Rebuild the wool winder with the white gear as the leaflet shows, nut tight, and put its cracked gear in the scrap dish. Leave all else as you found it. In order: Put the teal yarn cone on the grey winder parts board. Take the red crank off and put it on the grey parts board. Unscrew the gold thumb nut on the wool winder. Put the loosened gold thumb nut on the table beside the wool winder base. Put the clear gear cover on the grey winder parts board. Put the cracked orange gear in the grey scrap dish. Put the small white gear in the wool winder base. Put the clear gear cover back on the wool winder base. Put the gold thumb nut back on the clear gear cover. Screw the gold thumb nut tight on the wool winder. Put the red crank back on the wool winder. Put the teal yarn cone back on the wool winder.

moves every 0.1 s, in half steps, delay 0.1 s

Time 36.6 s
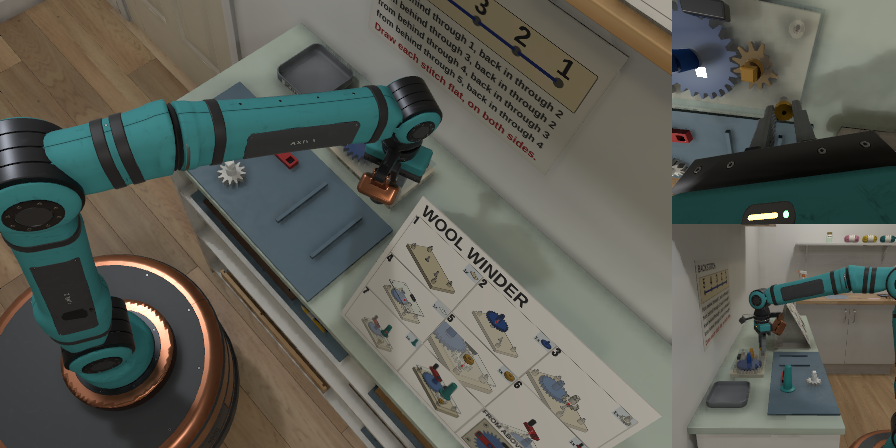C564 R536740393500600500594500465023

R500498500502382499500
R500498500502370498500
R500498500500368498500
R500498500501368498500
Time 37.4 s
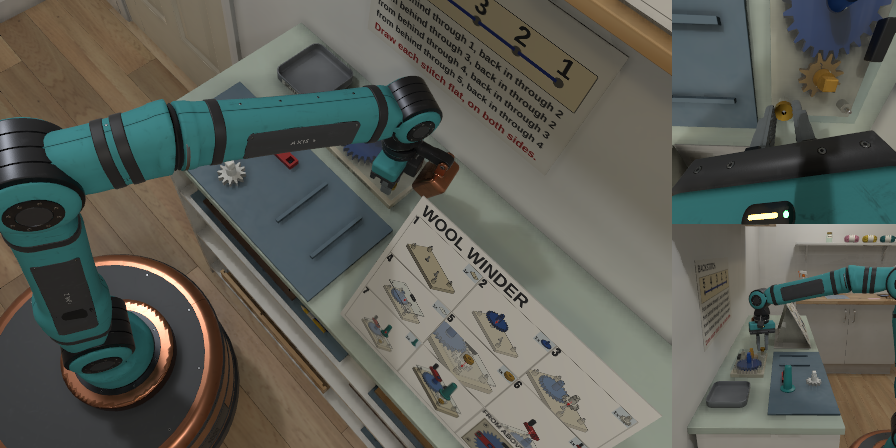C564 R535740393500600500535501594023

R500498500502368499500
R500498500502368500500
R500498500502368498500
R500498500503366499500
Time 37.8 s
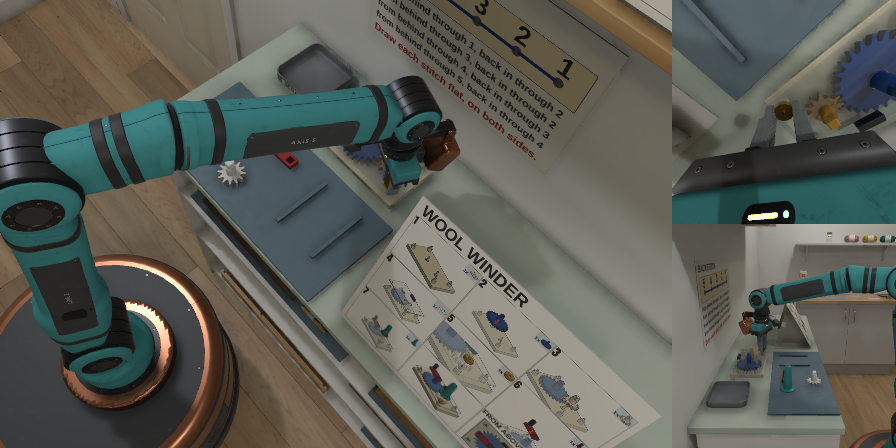C564 R535740393500600499454500589023

R500498500501366498500
R500498500500366500500
R500498500500368500500
R500498500500368500500
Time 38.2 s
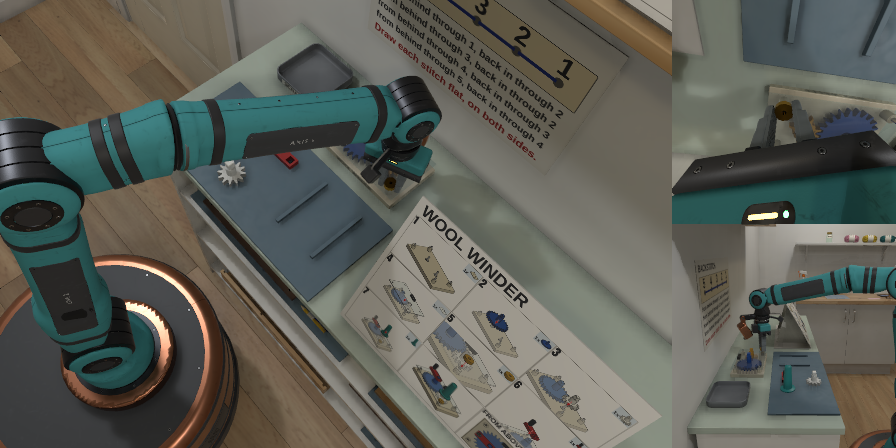C564 R535740393500600500403500525023

R500498500500368500500
R500498500500366500500
R500498500500366500500
R500498500500366500500
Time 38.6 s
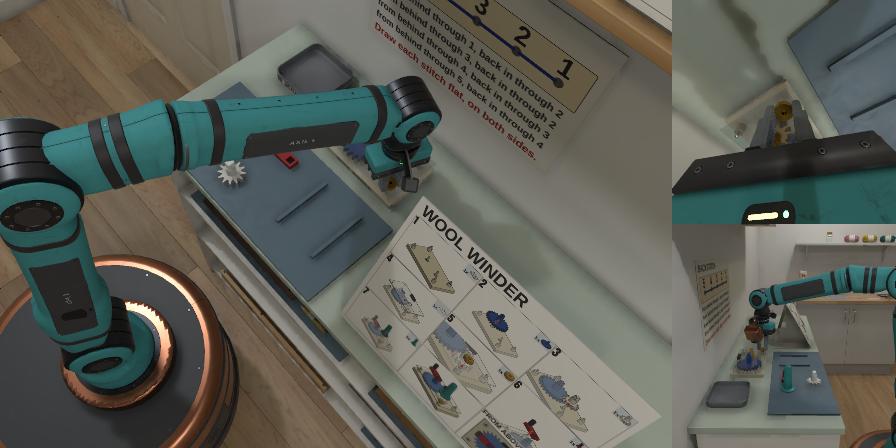C564 R536740393500600500416500445023

R499498502500368500500
R498498501500368500500
R498498501500374500500
R498498501500412500500
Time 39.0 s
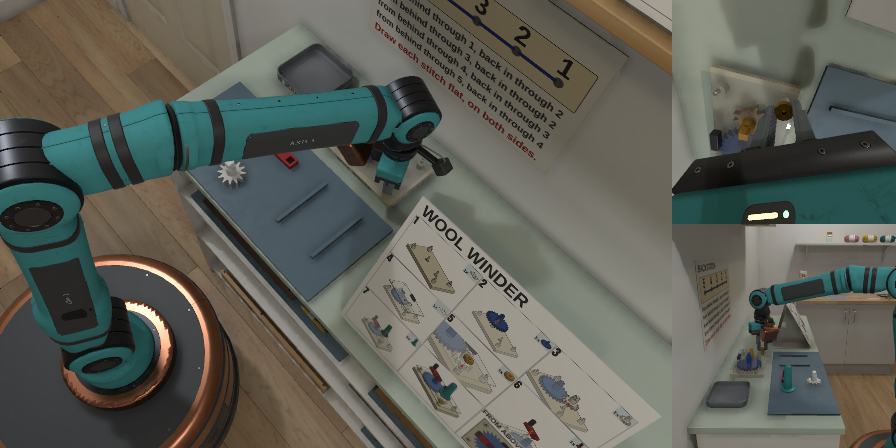C564 R536740393500600500485500401023

hold
hold
hold
hold
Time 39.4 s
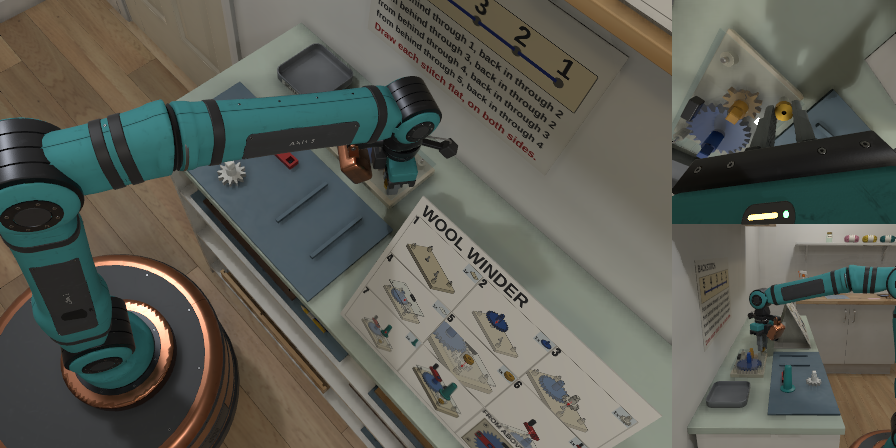C564 R536740393500600500513500401023

R498498500500502500515
R500498500500512500511
R498498500500550500500
R498498498500590500500
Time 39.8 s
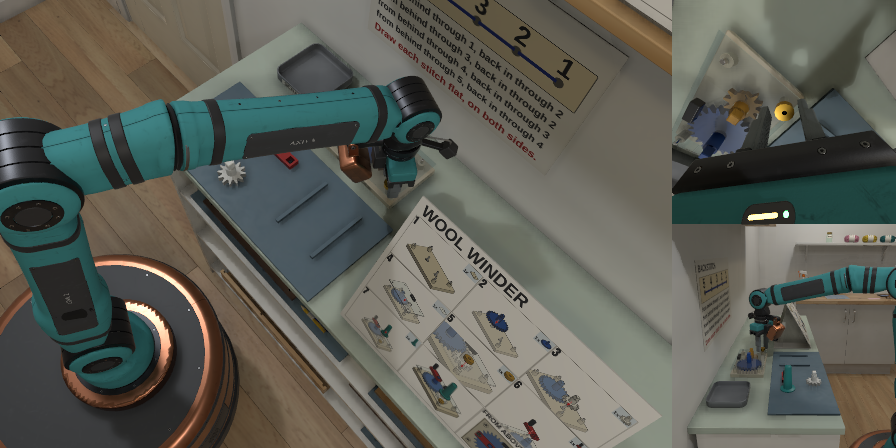C564 R536740393500600500503500400034

R498498498500616500500
R498498498500624500500
R497498499500626500500
R497496499500628500500
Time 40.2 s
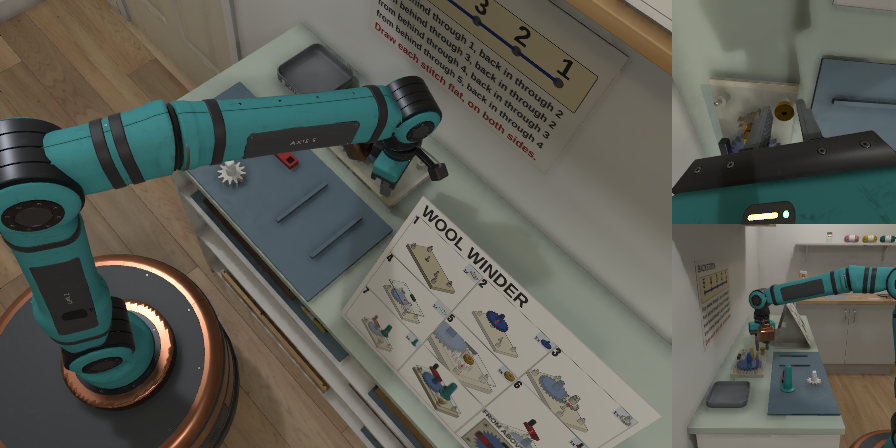C564 R536740393500600500433500425034

R499496499500628500500
R498498499501628498500
R498498499501626498500
R498498500500626500500
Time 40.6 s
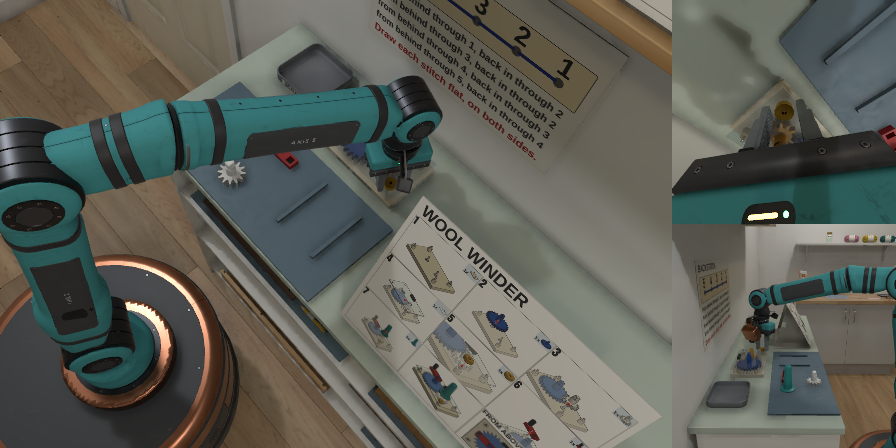C564 R536740393500600500400500496034

R498498498500626500500
R500498498500628500500
R497498499502628499500
R498496501502628499500
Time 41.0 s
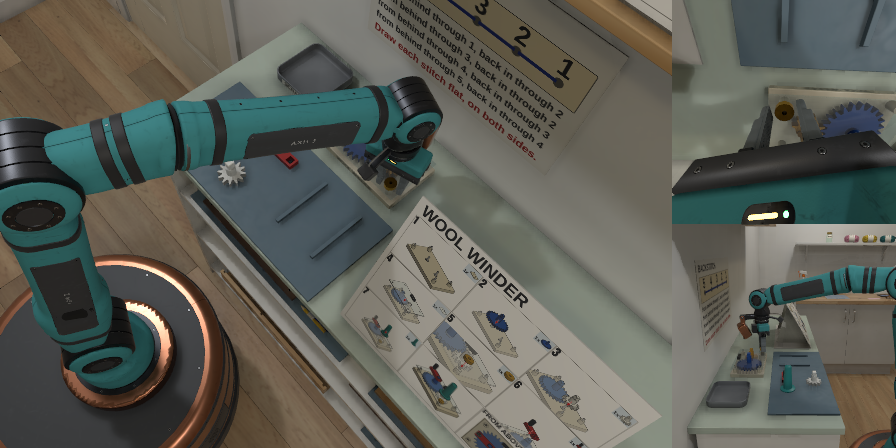C564 R536740393500600500421500562034

R499496499500626500500
R498496499498626499500
R498498499498626499500
R498498500500628500500
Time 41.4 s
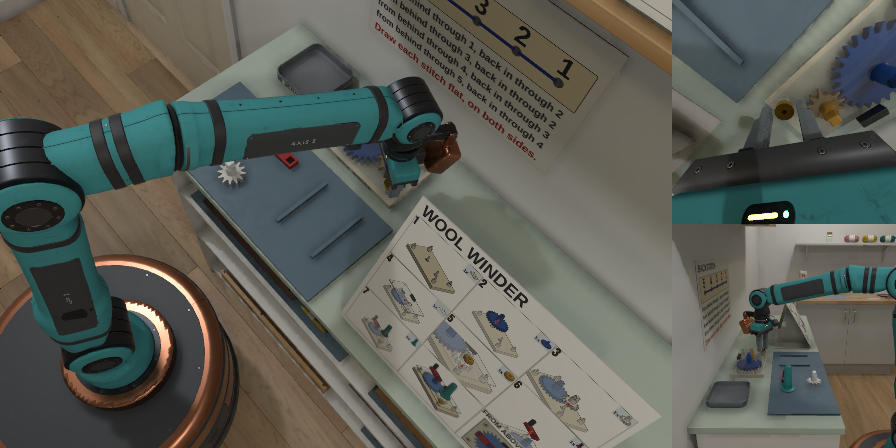C564 R536740393500600500499500600034

R500498500500628500500
R500498498500628500500
R497498499500626500500
R497498499500626500500
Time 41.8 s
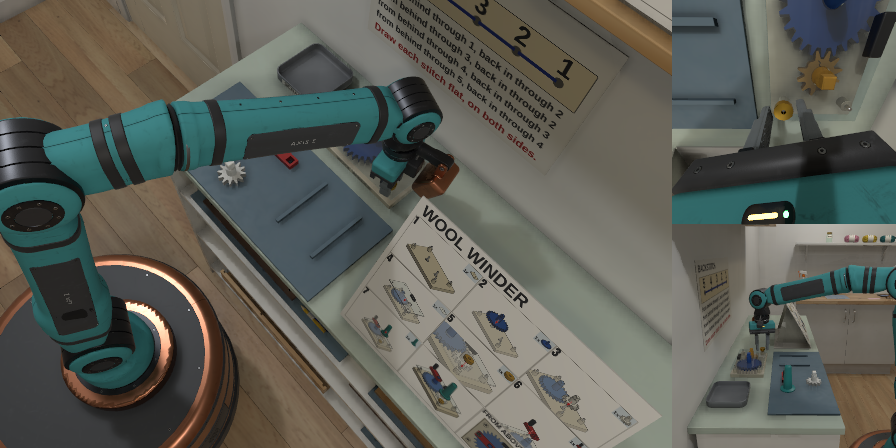C564 R536740393500600500565500576034

R499496499500626500500
R500498500500626500500
R498498499500628500500
R498498500500628500500
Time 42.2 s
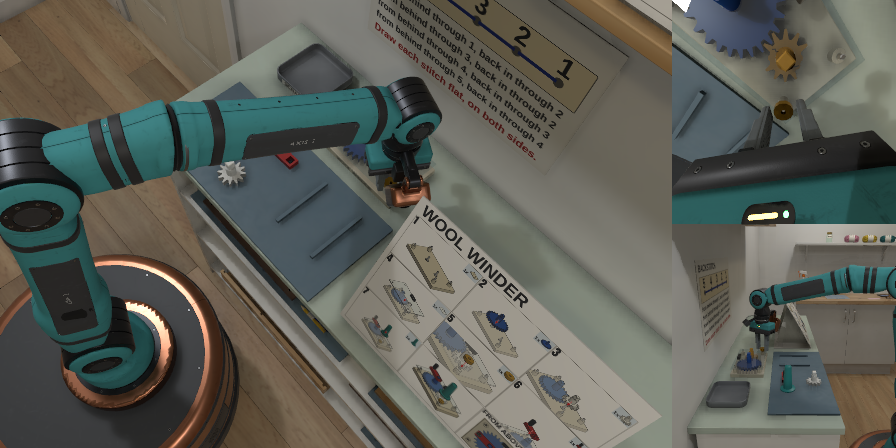C564 R536740393500600500600500497034

R498496500500628502500
R498496500500626502500
R500498500500606500500
R499498498500564500500
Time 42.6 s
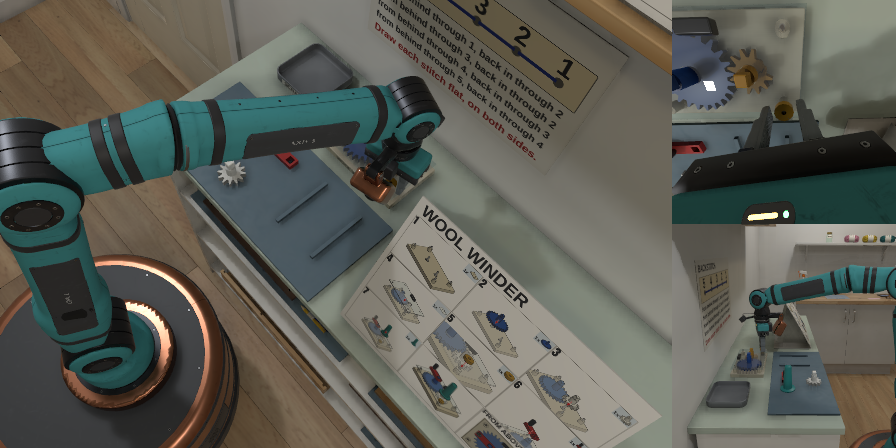C564 R536740393500600500575500433034

R499498499500526500500
hold
hold
hold
R498498499500500500484
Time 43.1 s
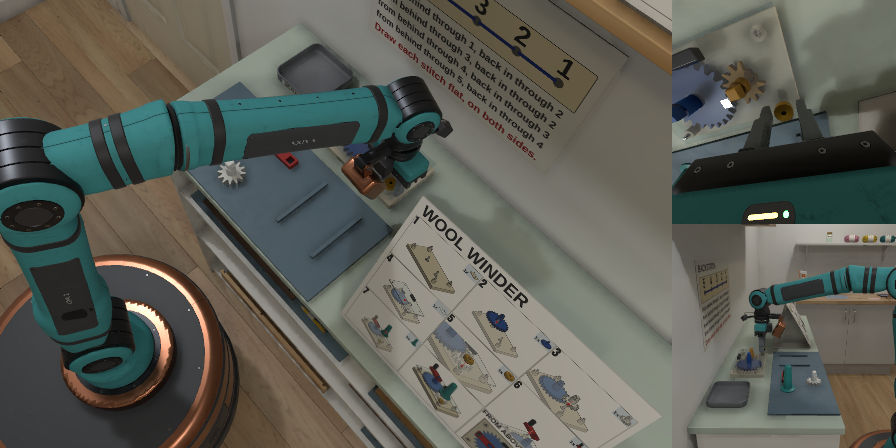C564 R536740393500600500561500420034

hold
hold
hold
R498498499500478500500
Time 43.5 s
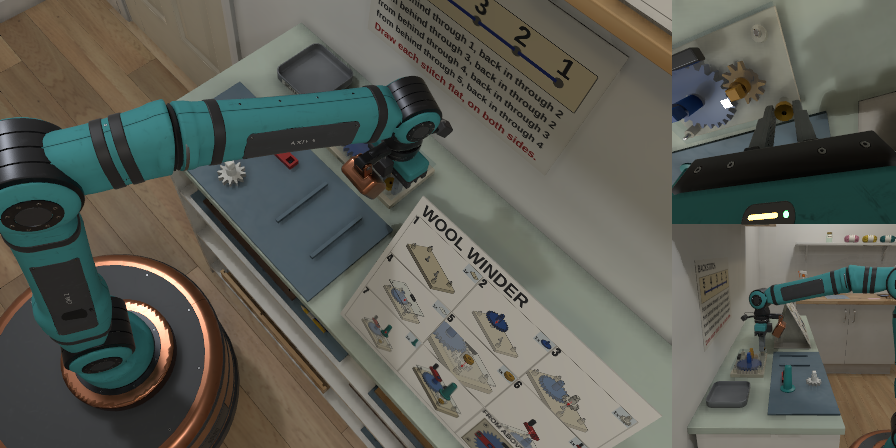C564 R536740393500600500560500420025

R498498499500436500492
R498498499500398500500
R499498499500378500500
R497498499500374500500
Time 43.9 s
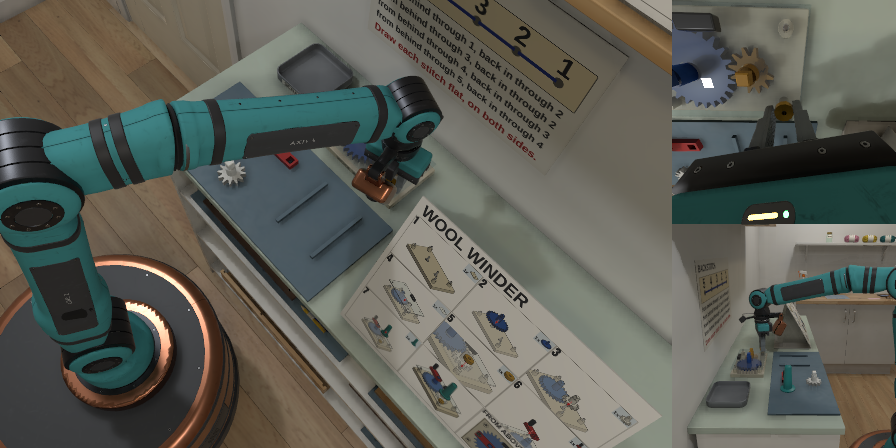C564 R536740394500600500592500461025

R497498499500374500500
R498498498500372500500
R498498498500372500500
R498498498500372500500
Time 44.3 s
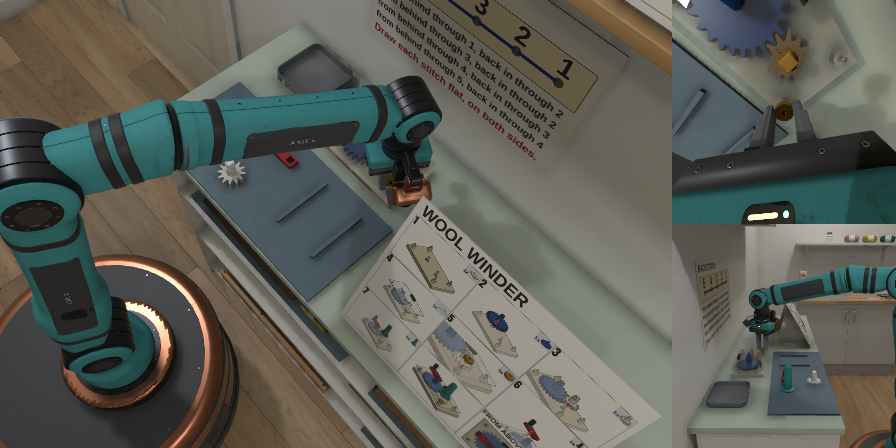C564 R536740394500600500592500540025

R499498497500372500500
R498498499500372500500
R499498499500372500500
R500498500500374500500
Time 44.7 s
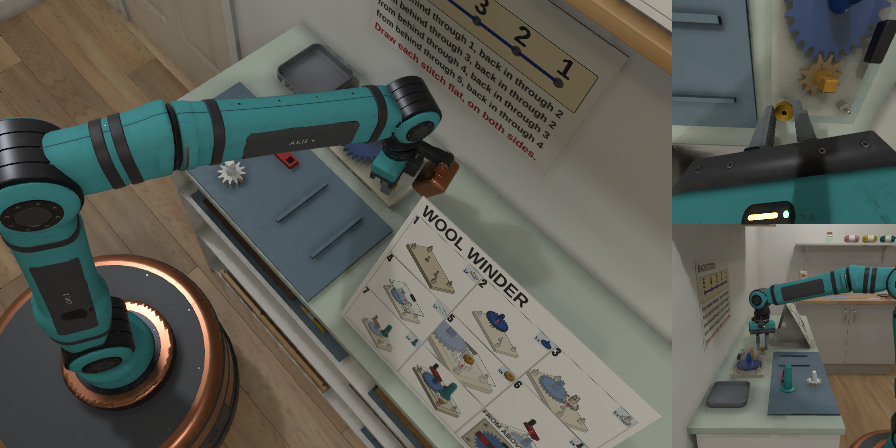C564 R535740393500600500535500594025

R500498500500374500500
R500498500500372500500
R500498500500372500500
R500498500500372500500
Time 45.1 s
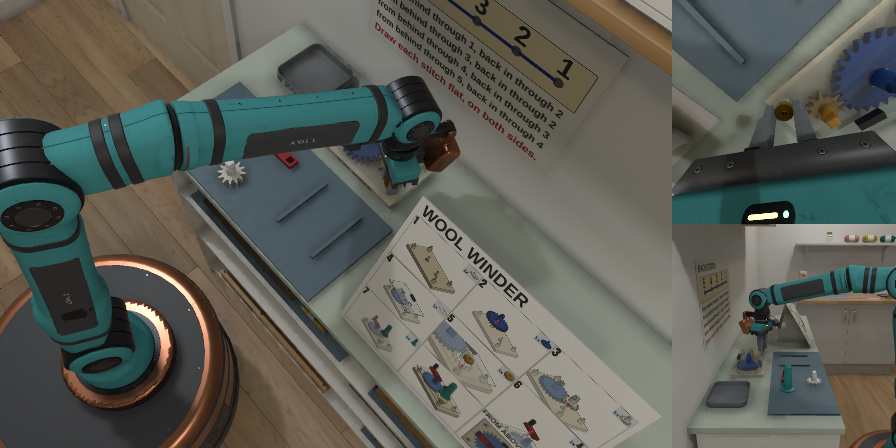C564 R535740393500600500457500590025

R500498500501372498500
R500498500501372498500
R500498500501372499500
R500498500500372500500
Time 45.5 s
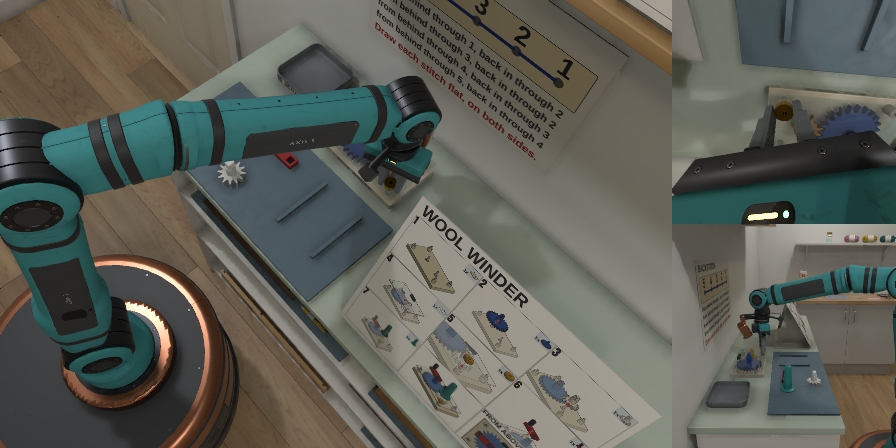C564 R535740393500600500405500531025

R500498500500372500500
R498498500500374500500
R498498500500374500500
R498498499500372500500
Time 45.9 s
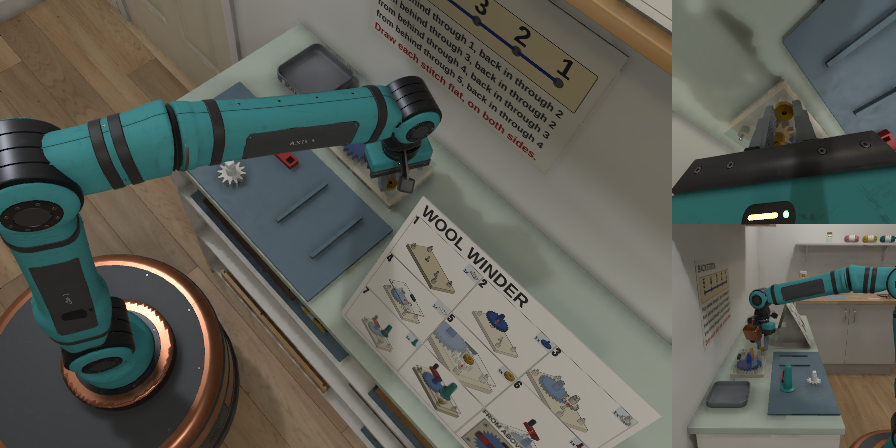C564 R536740393500600500411500454025

R498498499500372500500
R497498500500372500500
R497498500500372500500
R497498499500376500500
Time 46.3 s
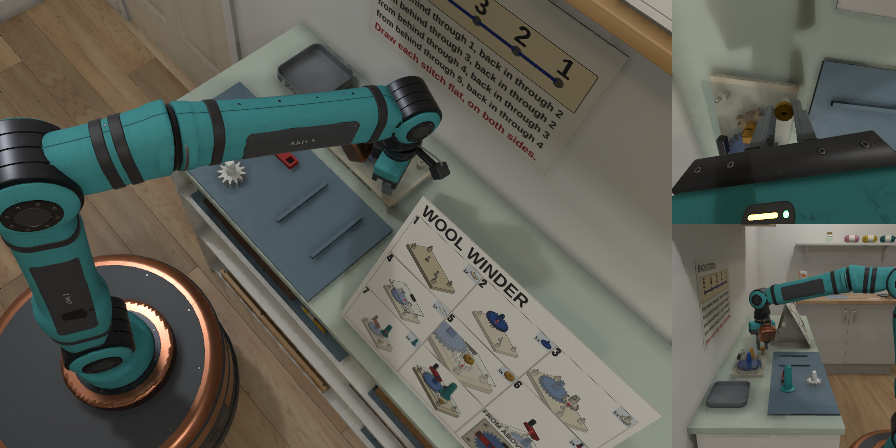C564 R536740393500600500472500404025

R498498499500408500500
R498498500500452500500
hold
hold
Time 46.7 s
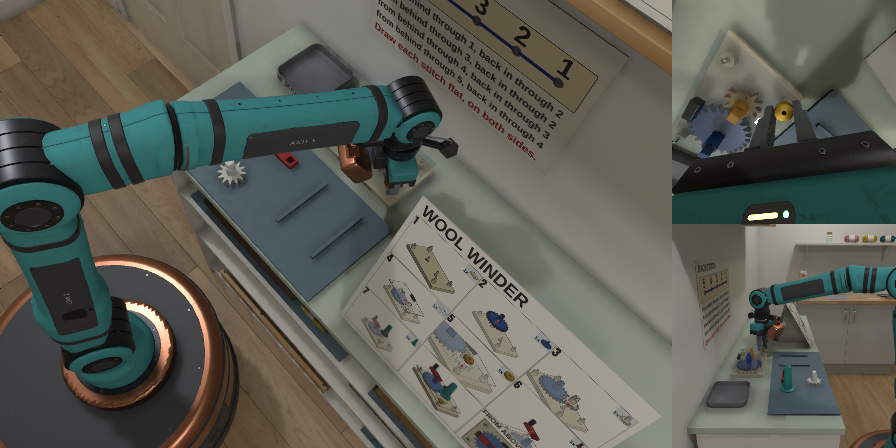C564 R536739393500600500513500401025

hold
R498498500500502500515
R498498500500512500509
R498498498500550500500
R498498498500590500500
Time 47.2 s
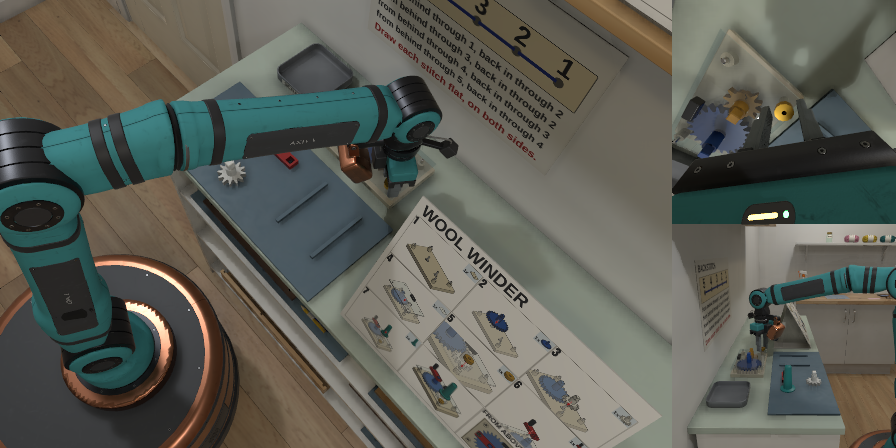C564 R536740393500600500508500400034

R498498498500618500500
R498498500500626500500
R497498499500626500500
R497498499500626500500
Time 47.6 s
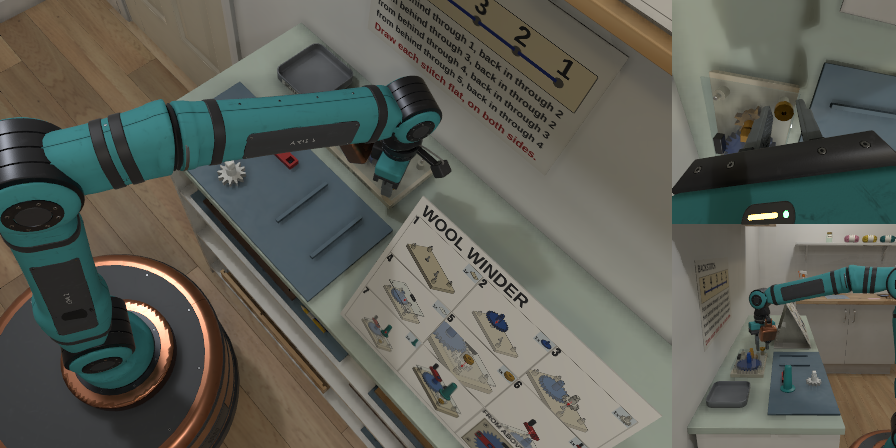C564 R536740393500600500449500414034

R499496499500628500500
R498496499501628498500
R498496499501628498500
R498498500500626500500
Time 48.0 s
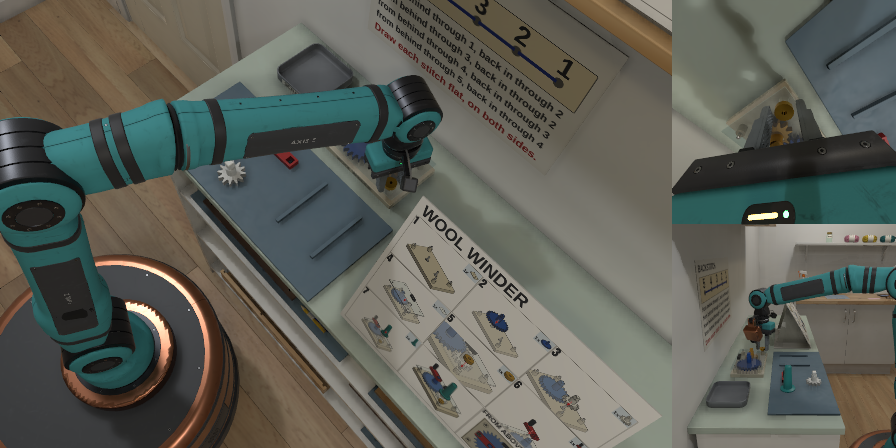C564 R536740393500600500401500487034

R498498500500626500500
R500498498500626500500
R497496499499628498500
R497496499500628500500
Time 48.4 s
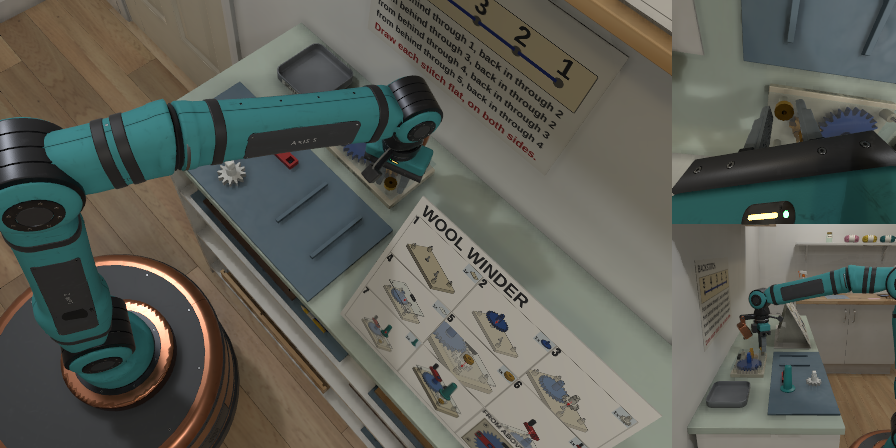C564 R536740393500600500421500562034

R499498501501626499500
R500498500501626498500
R498498499500626500500
R498498498500628500500
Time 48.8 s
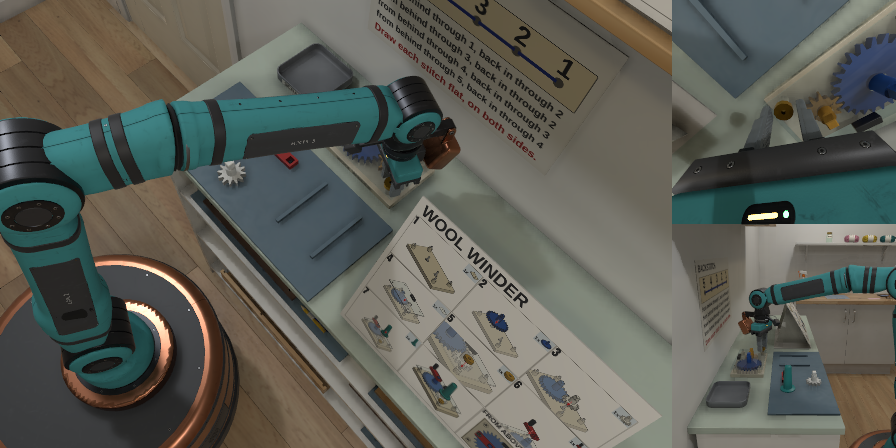C564 R536739393500600500490500599034

R498498498500628500500
R498498498498628500500
R497496499498626501500
R498498501500626500500
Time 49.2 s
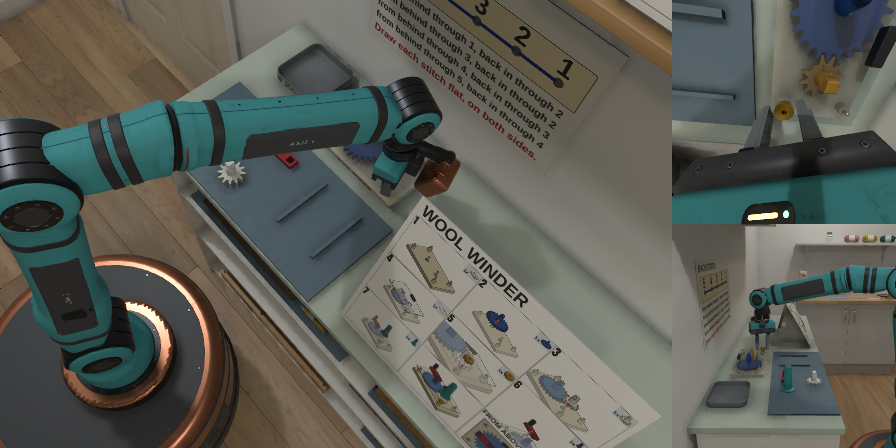C564 R536740393500600500565500576034

R500498500500626500500
R498498499500626500500
R498498499500626500500
R498498500500628500500
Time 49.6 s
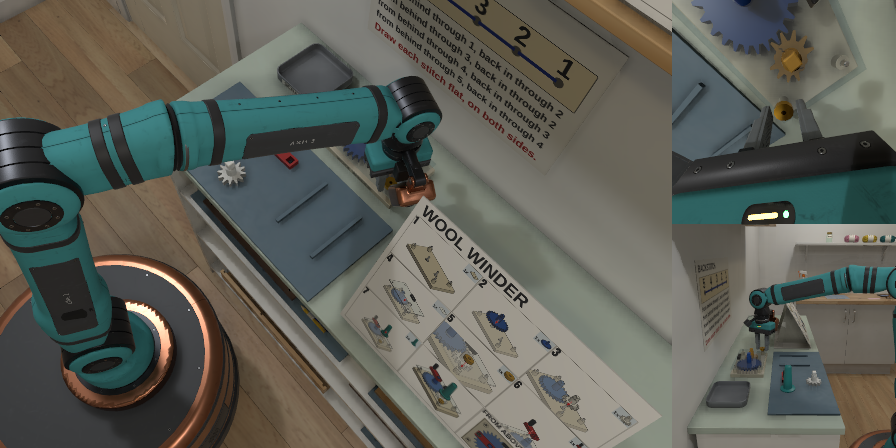C564 R536740393500600500600500507034

R498498500500628500500
R500498498500628502500
R499496498500606500500
R499496498500564500500
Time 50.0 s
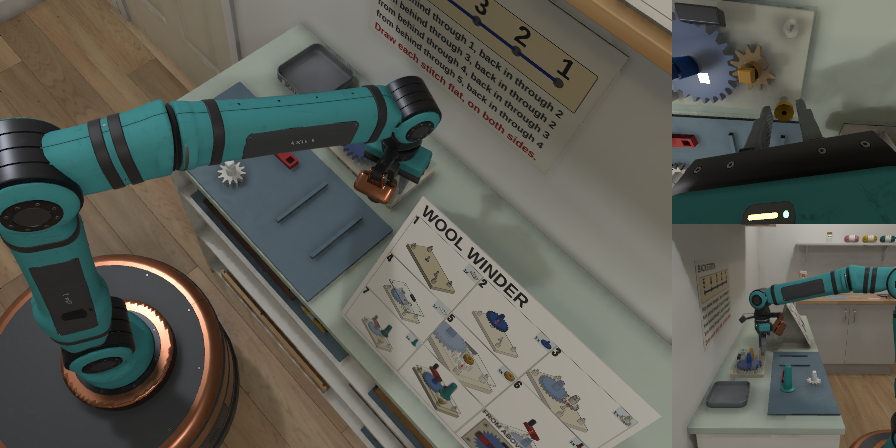C564 R536740393500600500575500433034

R497498500500526500500
hold
hold
hold
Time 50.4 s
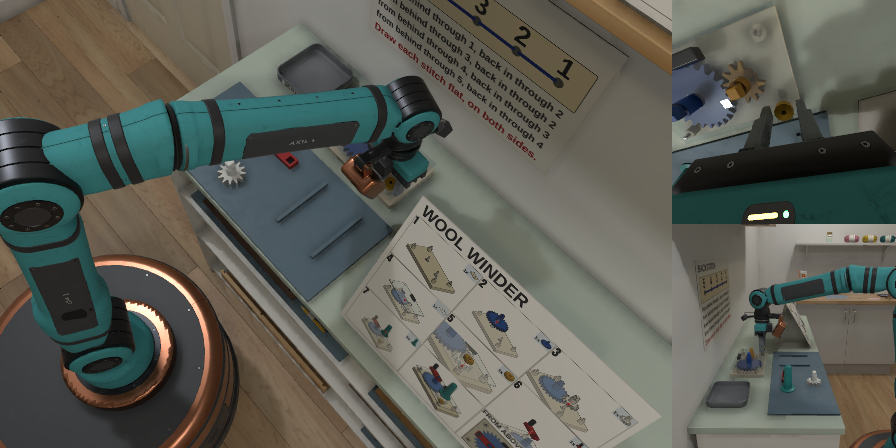C564 R536740393500600500560500420034

R498496499500498500484
hold
R498496499500500500500
hold
R498496499500480500492
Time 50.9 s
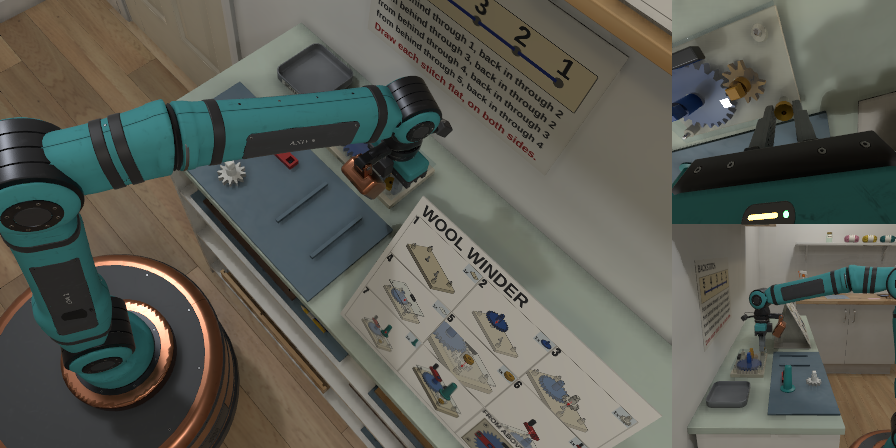C564 R536740393500600500561500421025

R498496499500438500500
R498496499500398500500
R499496499500378500500
R499496498500374500500
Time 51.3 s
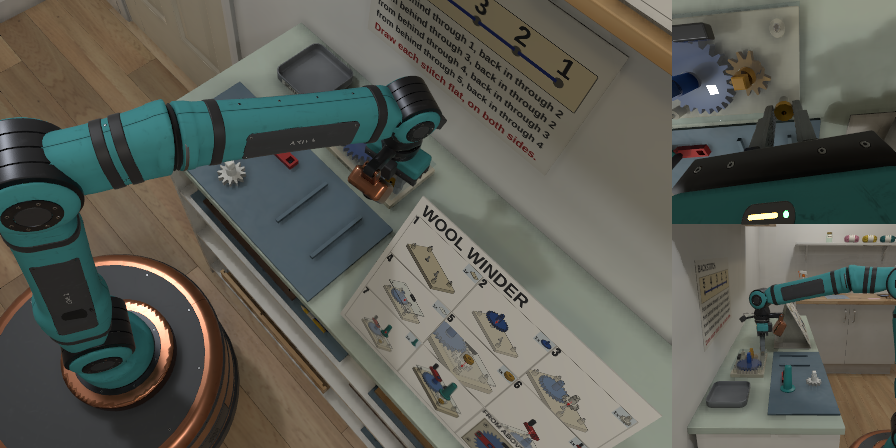C564 R536740393500600500588500452025

R497496499500372500500
R498496498500372500500
R498496500500372500500
R498498500500372500500
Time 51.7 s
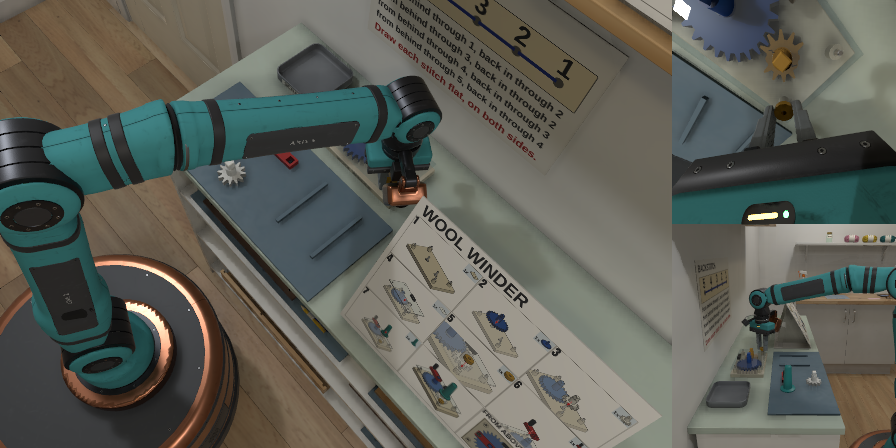C564 R536740393500600500595500530024

R498498499500372500500
R498498499500372500500
R499498499500372500500
R499498498500372500500
